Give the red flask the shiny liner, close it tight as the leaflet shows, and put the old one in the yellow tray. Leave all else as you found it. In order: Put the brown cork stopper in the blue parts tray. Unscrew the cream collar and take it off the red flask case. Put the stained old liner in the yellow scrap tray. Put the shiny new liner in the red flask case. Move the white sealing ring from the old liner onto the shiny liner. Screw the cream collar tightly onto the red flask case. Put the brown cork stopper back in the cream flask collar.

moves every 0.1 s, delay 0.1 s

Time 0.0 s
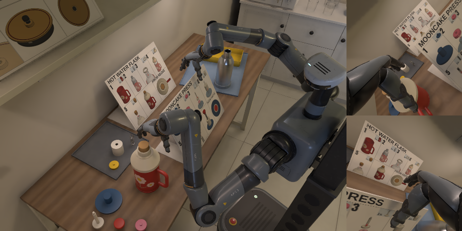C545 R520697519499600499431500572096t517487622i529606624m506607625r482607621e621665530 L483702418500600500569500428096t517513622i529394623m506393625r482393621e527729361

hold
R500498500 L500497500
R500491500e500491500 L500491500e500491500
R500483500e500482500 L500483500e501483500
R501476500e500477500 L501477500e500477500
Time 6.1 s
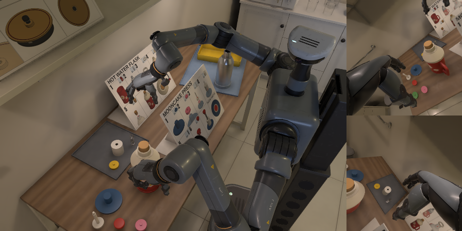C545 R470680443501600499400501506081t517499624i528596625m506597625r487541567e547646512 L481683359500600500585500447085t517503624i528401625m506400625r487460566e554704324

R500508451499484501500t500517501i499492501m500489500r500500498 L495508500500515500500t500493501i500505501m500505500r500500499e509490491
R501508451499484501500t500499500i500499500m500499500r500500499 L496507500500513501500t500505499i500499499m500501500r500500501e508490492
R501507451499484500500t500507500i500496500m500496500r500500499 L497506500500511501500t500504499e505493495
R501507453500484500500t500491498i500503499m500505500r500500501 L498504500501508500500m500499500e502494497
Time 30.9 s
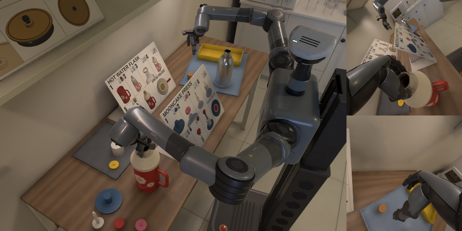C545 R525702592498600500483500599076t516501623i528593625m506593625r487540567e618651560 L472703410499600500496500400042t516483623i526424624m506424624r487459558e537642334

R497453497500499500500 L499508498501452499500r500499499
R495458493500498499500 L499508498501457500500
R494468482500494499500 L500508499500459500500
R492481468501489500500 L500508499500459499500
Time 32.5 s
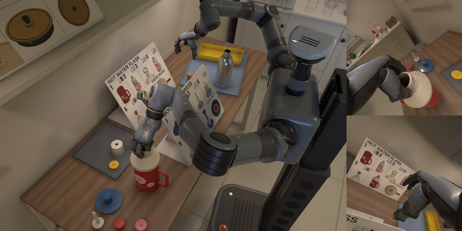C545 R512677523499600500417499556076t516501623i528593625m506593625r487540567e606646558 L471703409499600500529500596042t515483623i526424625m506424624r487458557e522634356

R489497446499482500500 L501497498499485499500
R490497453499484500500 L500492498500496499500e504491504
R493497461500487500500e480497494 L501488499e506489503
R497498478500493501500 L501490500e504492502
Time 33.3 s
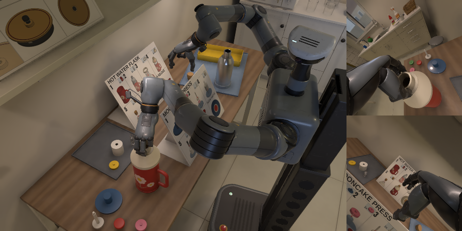C545 R508676501499600499405499532076t516501623i528593625m506593625r487540567e594644556 L471699408500600499516501599042t517483623i526423625m506424624r487458557e523630360

hold
hold
R502499500
hold
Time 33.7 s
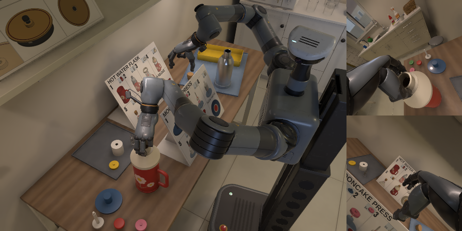C545 R508676501499600499405499532076t516501623i528593625m506593625r487540567e594644556 L471699408500600499516501599042t517483623i526423625m506424624r487458557e523630360

hold
hold
R496501487500497500500t500498500i500502500m500503500 L500485500e507489502
R490502473500494500500 L499469500e512482503
R484503462500492500500i500502500m500502500 L500457498e516477503
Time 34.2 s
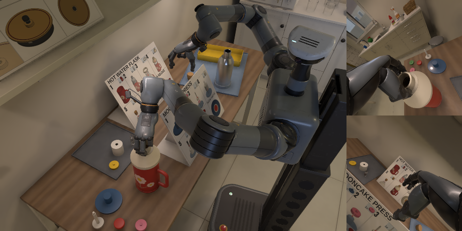C545 R507676496499600499404500528079t516499623i528594625m506595625r487540567e589644554 L471692409500600499516501599042t517483623i526423625m506424624r487458557e525626361

R481503456500491500500 L500454493500500500500e516481499
R480504453500490500500 L495467477e514493485
R481503452500490500500 L490485459e512505473
R480502452500491500500 L486497450e511511469
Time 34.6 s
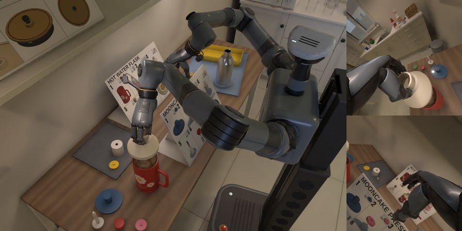C545 R500677479500600499401500516080t516499623i528595625m506595625r487540567e573644545 L470679402500600500516500599042t517483623i526423625m506424624r487458557e531622355

R479502452500491501500 L485501448e511513470
R481502452499490501500 L486503450e511514473
R483502453499490501500 L486503452t506462488i498522495r500499499e510517474
R483504454500490500500 L487503452
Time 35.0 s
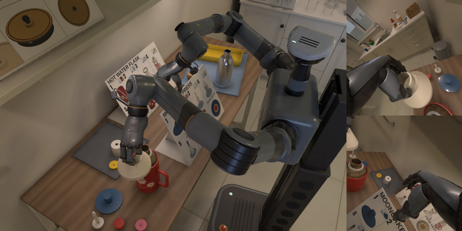C545 R491678458500600499400500502080t516499623i528595625m506595625r487540567e559644532 L463679380500600500516500599042t517483623i526423625m506424624r487458557e536628343

R481506454500490500500 L487503450
R481509454499491501500 L486502448
R481511454499491501500 L486501447
R480512455499491501500 L487501449
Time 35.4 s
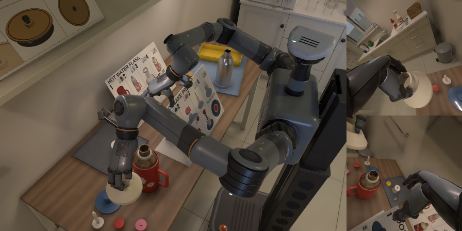C545 R482682435501600499401501486080t516499623i528595625m506595625r487540567e549646516 L457680355500600500516500599042t518483623i526423625m506425624r486457556e541635334

R480514456500491501500 L487502452
R481516457500491501500 L489502460
R483517458499491501500 L491502470
R487515465499493501500 L495500485
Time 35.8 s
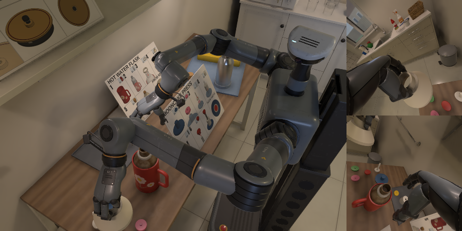C545 R475688418501600500403501474080t516499623i528595625m506595625r487540567e543650499 L453681338500600500516500599042t518483623i526423625m506425624r486457556e543639331

R490511474499495501500 L499499496
R495505486499497501500
hold
R500500501
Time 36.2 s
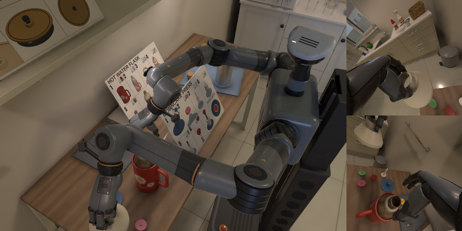C545 R472692408501600499405500468080t516499623i528595625m506595625r487540567e542652491 L452681336500600500516500599042t518483623i526423625m506425624r486457556e543639331

hold
hold
Lt503461487m500517495
R500499501
